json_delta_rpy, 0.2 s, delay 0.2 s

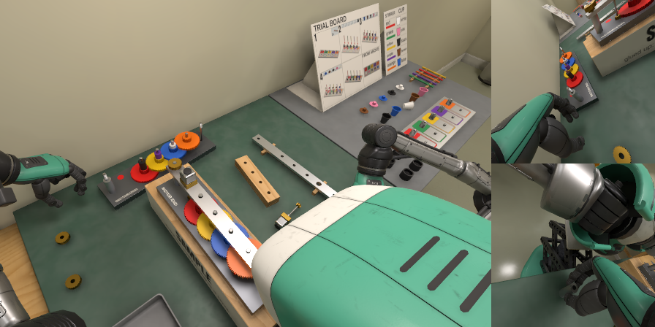R 258 -280 40, 0 0 -100, -73 68 0, 9, tips 15 35 124, 24 61 125, 6 58 125, -10 41 57, -21 40 52. L 708 249 69, 0 0 -100, -25 97 0, 33, tips 15 -22 125, 24 -70 125, 7 -71 126, -10 -40 66, -21 -39 59. Base. Camera 201 189 621, 48 -46 -75, -62 -78 8

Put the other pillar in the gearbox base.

{"right": {"position": {"x": -0.8, "y": -0.5, "z": 5.5}, "grip": 0.00, "ring": {"ring_x": 0.1, "ring_y": 1.7, "ring_z": -0.3}}}
